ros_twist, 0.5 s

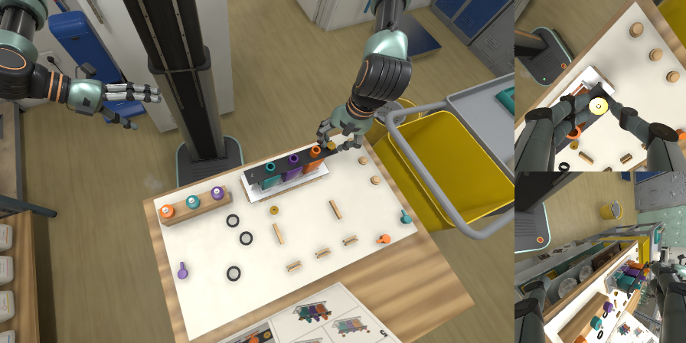R 188 -76 196, -3 76 -65, 1 65 76, 126, tips 0 -75 146, 12 74 147, -12 74 147. L 324 409 152, 0 -1 -100, 57 82 -1, 26, tips 0 22 146, 12 -21 147, -12 -21 147. Base. Camera 590 126 692, -37 11 -92, 17 98 5

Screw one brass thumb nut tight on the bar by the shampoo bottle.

right_twist: {linear: {x: 0.000, y: 0.000, z: 0.000}, angular: {x: 0.00, y: 0.00, z: 0.00}}
right_gripper: {position: 0.126}
right_thumb: {thumb_x: 0.000, thumb_y: 0.000, thumb_z: 0.000}
right_index: {index_x: 0.000, index_y: 0.000, index_z: 0.000}
right_middle: {middle_x: 0.000, middle_y: 0.000, middle_z: 0.000}
left_twist: {linear: {x: -0.004, y: 0.000, z: 0.000}, angular: {x: 0.00, y: 0.00, z: 2.09}}
left_gripper: {position: 0.026}
left_thumb: {thumb_x: 0.000, thumb_y: 0.000, thumb_z: 0.000}
left_index: {index_x: 0.000, index_y: 0.000, index_z: 0.000}
left_middle: {middle_x: 0.000, middle_y: 0.000, middle_z: 0.000}
cmd_vel: {linear: {x: 0.000, y: 0.000}, angular: {z: 0.000}}
